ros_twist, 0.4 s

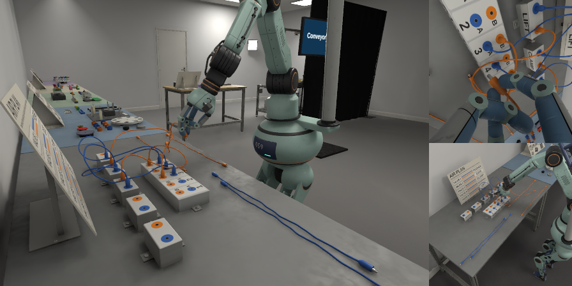R 541 119 177, 44 -24 -87, 52 -72 46, 18, tips 0 28 102, 12 -1 144, -9 -5 140. Base. Camera 904 837 390, -53 -80 -30, -83 55 1

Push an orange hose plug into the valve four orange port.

twist: {linear: {x: 0.165, y: -0.130, z: -0.024}, angular: {x: -0.93, y: -0.45, z: 0.43}}
gripper: {position: 0.016}
thumb: {thumb_x: 0.000, thumb_y: 0.000, thumb_z: 0.000}
index: {index_x: 0.000, index_y: 0.000, index_z: 0.000}
middle: {middle_x: 0.000, middle_y: 0.000, middle_z: 0.000}
cmd_vel: {linear: {x: 0.000, y: 0.000}, angular: {z: 0.000}}
